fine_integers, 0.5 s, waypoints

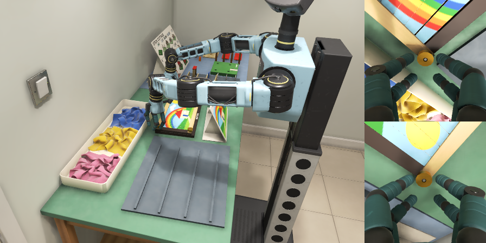R 577 -320 49, 5 -6 -100, 74 67 0, 31, tips 19 -24 131, 19 23 131, -19 22 131, -19 -22 131. L 553 20 49, 5 7 -100, -76 65 0, 32, tips 18 24 131, 19 -24 131, -19 -21 130, -19 21 130. Base. Camera 181 1044 798, 19 -81 -56, -97 -24 2
57736,-32013,4915,12504,28021,-522,3150,1850,-2444,13136,1857,2326,13105,-1857,2201,13101,-1857,-2170,13086,55266,1989,4894,-12806,27841,579,3178,1845,2381,13087,1857,-2417,13127,-1857,-2102,13035,-1857,2114,13025,0,0,0

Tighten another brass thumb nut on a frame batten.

58236,-30788,4906,1002,30612,-44,3101,1851,-2405,13130,1857,2300,13102,-1857,2348,13130,-1857,-2322,13121,53994,2414,4954,-22214,21338,945,3191,1845,2366,13078,1857,-2391,13146,-1857,-2338,13111,-1857,2350,13101,0,10,2
